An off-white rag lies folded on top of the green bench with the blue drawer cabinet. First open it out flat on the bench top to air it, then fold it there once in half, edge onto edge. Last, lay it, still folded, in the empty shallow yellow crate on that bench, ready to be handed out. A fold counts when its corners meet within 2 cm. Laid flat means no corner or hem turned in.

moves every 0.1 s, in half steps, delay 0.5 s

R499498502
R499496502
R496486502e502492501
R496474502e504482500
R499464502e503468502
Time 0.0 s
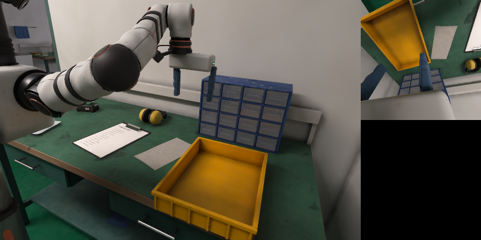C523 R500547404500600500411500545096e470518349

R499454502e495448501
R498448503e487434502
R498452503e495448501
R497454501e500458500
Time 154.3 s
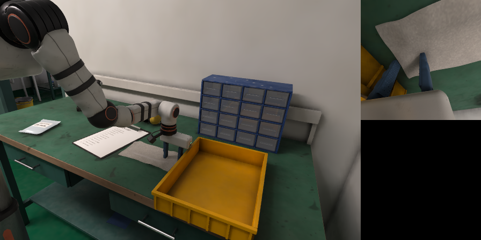C523 R490628439497600502411496545056e444560392

R497506501501500503493
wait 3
R496506502501500503493
hold
R495506501502500501493
hold
hold
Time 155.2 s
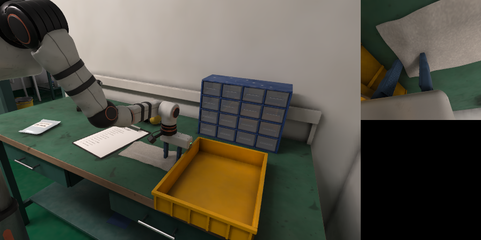C523 R490628439497600502411496545049e444560392

hold
R497506501499500502490
hold
hold
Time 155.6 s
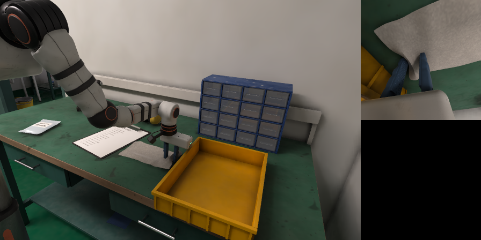C523 R490628439497600502411496545035e444560392

hold
R497506501500500500489
hold
hold
hold
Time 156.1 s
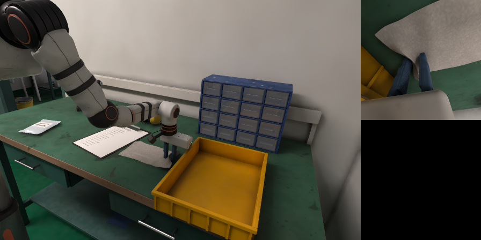C523 R490628439496600502411496545025e444560392

R496506500499500502491
hold
hold
hold
R497506501500500500493
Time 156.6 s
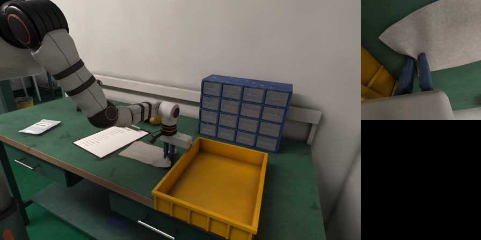C523 R490628439497600502411496545016e444560392

hold
hold
hold
hold
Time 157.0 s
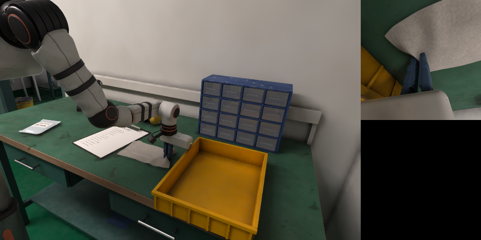C523 R490628439496600502411496545007e444560392

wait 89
R500484500
R503460499498500499500
R511438497497498498500
R518426494497498498500
R525424494498496496500
R535426493499496495500
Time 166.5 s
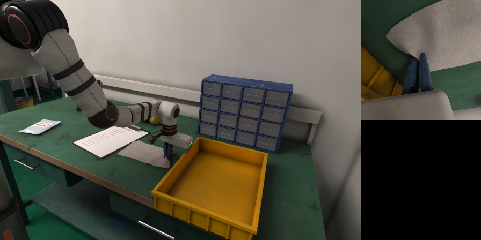C523 R490627439496600502411495545006e444560392

R546434490500496496500
R554442488500494496500
R562452486501496494500
R569462483504500493500
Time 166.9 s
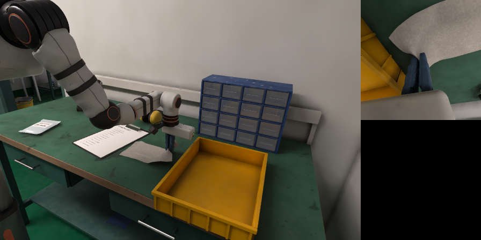C523 R494612439499600501410499544006e448558389

R572474481505506491500
R574486479506512487500
R575496477506518483500
R568504476508520484500
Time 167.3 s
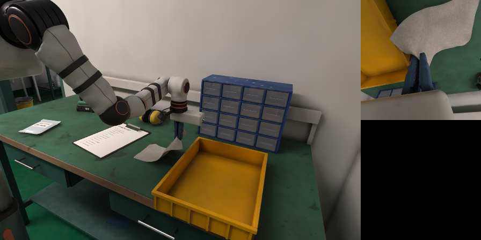C523 R506599436502600501409502541006e457553387

R543504484505514489500
hold
hold
hold
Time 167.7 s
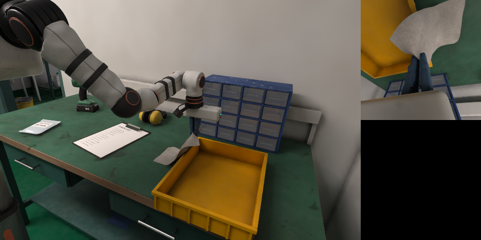C523 R521596432508600505412505547006e464547386

hold
hold
hold
hold
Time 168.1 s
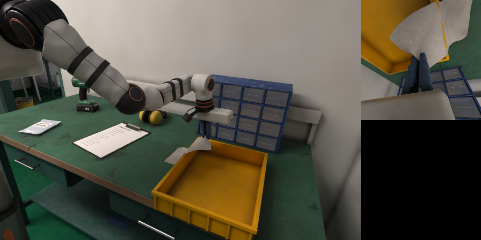C523 R529596430515599507416509554006e465545386

hold
hold
hold
hold
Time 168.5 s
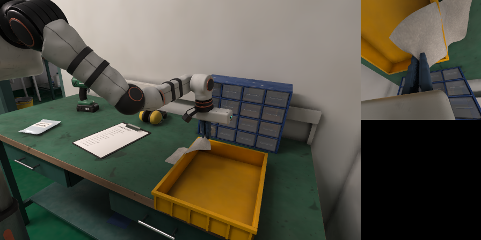C523 R529597430515599506416509554006e465546386

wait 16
R522508487504514493500
R547516477508526486500
R554520469511532486500
R551522466511536486500
R546524463511538486500
R544526459513540487500
R537528455513542489500
